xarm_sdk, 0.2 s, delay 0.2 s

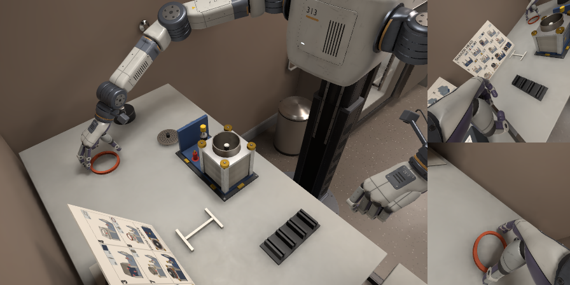R 734 -383 914, 0 4 -100, 100 -5 0, 96, tips 15 -12 123, 24 106 124, 6 106 125, -10 40 66, -21 39 59. L 433 354 1098, 0 0 -100, -88 48 0, 20, tips 17 -23 106, 17 -72 108, 6 -44 74, -10 -40 66, -22 -39 59. Base. Camera 907 404 1678, -46 -53 -71, -73 68 -3
right.set_servo_cartesian([734.0, -383.2, 913.7, -179.8, -2.6, 86.9])
right.set_gripper_position(850)
right.move_thumb(14.8, -12.1, 123.0)
right.move_index(23.6, 105.9, 124.1)
right.move_middle(6.1, 106.1, 125.1)
right.move_ring(-9.8, 40.2, 66.0)
right.move_little(-21.4, 39.1, 59.3)
left.set_servo_cartesian([432.5, 354.1, 1098.4, 179.9, -0.1, -118.4])
left.set_gripper_position(178)
left.move_thumb(16.7, -22.7, 106.0)
left.move_index(16.6, -71.8, 108.0)
left.move_middle(6.3, -43.9, 73.8)
left.move_ring(-10.0, -40.4, 66.0)
left.move_little(-21.6, -39.3, 59.3)
base.move(0.0, 0.0, 0.0)

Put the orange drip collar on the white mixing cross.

right.set_servo_cartesian([735.2, -383.3, 893.4, -180.2, -2.9, 86.8])
right.move_thumb(14.9, -11.9, 123.6)
right.move_index(23.5, 106.3, 124.2)
right.move_middle(5.9, 106.4, 125.0)
right.move_little(-20.7, 39.2, 58.9)
left.set_servo_cartesian([432.7, 354.1, 1098.3, 179.9, -0.1, -118.4])
left.set_gripper_position(176)
left.move_thumb(17.0, -22.8, 106.5)
left.move_index(16.5, -72.3, 108.2)
left.move_middle(6.4, -43.1, 73.5)
left.move_ring(-9.5, -40.1, 66.0)
left.move_little(-21.4, -39.4, 59.3)
base.move(0.0, 0.1, 0.0)
